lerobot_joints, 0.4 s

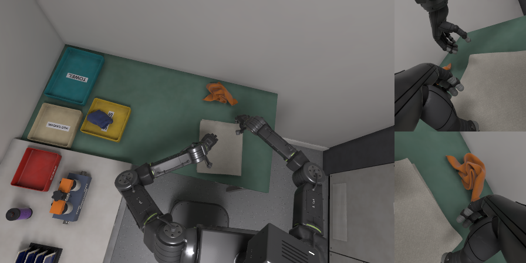R joints 70 22 -85 71 57 -61 34, 611 -70 113, -17 -11 -98, 92 34 -20, 50, tips 12 8 104, 18 70 105, 3 70 105, -10 71 102, -23 73 92. L joints 38 43 -62 115 31 -55 33, 486 75 120, 10 -9 -99, -82 56 -13, 50, tips 12 -8 104, 18 -70 105, 3 -71 105, -10 -71 102, -23 -72 92. Torso joints 799. Base. Camera 189 228 1213, 31 -7 -95, 12 -99 11
{"right_j1.pos": 69.6, "right_j2.pos": 21.9, "right_j3.pos": -85.0, "right_j4.pos": 71.4, "right_j5.pos": 56.7, "right_j6.pos": -60.7, "right_j7.pos": 34.2, "right_grip.pos": 62, "right_thumb_x.pos": 12.4, "right_thumb_y.pos": 8.0, "right_thumb_z.pos": 104.3, "right_index_x.pos": 17.6, "right_index_y.pos": 70.4, "right_index_z.pos": 105.0, "right_middle_x.pos": 3.3, "right_middle_y.pos": 70.2, "right_middle_z.pos": 105.5, "right_ring_x.pos": -10.1, "right_ring_y.pos": 70.9, "right_ring_z.pos": 102.4, "right_little_x.pos": -23.1, "right_little_y.pos": 73.0, "right_little_z.pos": 91.6, "left_j1.pos": 38.4, "left_j2.pos": 42.6, "left_j3.pos": -61.8, "left_j4.pos": 114.6, "left_j5.pos": 31.4, "left_j6.pos": -55.0, "left_j7.pos": 32.7, "left_grip.pos": 61, "left_thumb_x.pos": 12.4, "left_thumb_y.pos": -8.4, "left_thumb_z.pos": 104.3, "left_index_x.pos": 17.6, "left_index_y.pos": -70.4, "left_index_z.pos": 105.0, "left_middle_x.pos": 3.5, "left_middle_y.pos": -70.7, "left_middle_z.pos": 104.9, "left_ring_x.pos": -10.1, "left_ring_y.pos": -71.2, "left_ring_z.pos": 102.3, "left_little_x.pos": -23.4, "left_little_y.pos": -72.4, "left_little_z.pos": 91.7, "t1.pos": 799.1, "forward.pos": 0.0, "left.pos": 0.0, "turn_left.pos": 0.0}

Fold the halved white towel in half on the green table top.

{"right_j1.pos": 67.9, "right_j2.pos": 20.6, "right_j3.pos": -85.4, "right_j4.pos": 65.9, "right_j5.pos": 53.1, "right_j6.pos": -58.0, "right_j7.pos": 42.6, "right_grip.pos": 62, "right_thumb_x.pos": 12.5, "right_thumb_y.pos": 8.4, "right_thumb_z.pos": 104.3, "right_index_x.pos": 17.6, "right_index_y.pos": 70.5, "right_index_z.pos": 105.0, "right_middle_x.pos": 3.4, "right_middle_y.pos": 69.4, "right_middle_z.pos": 105.5, "right_ring_x.pos": -10.1, "right_ring_y.pos": 71.1, "right_ring_z.pos": 102.4, "right_little_x.pos": -23.0, "right_little_y.pos": 72.3, "right_little_z.pos": 91.5, "left_j1.pos": 43.1, "left_j2.pos": 34.7, "left_j3.pos": -60.4, "left_j4.pos": 100.8, "left_j5.pos": 31.9, "left_j6.pos": -62.4, "left_j7.pos": 37.6, "left_grip.pos": 61, "left_thumb_x.pos": 12.4, "left_thumb_y.pos": -9.0, "left_thumb_z.pos": 104.3, "left_index_x.pos": 17.6, "left_index_y.pos": -69.7, "left_index_z.pos": 105.0, "left_middle_x.pos": 3.5, "left_middle_y.pos": -70.8, "left_middle_z.pos": 104.9, "left_ring_x.pos": -10.1, "left_ring_y.pos": -71.3, "left_ring_z.pos": 102.3, "left_little_x.pos": -23.3, "left_little_y.pos": -72.4, "left_little_z.pos": 91.7, "t1.pos": 799.8, "forward.pos": 0.0, "left.pos": 0.0, "turn_left.pos": 0.0}
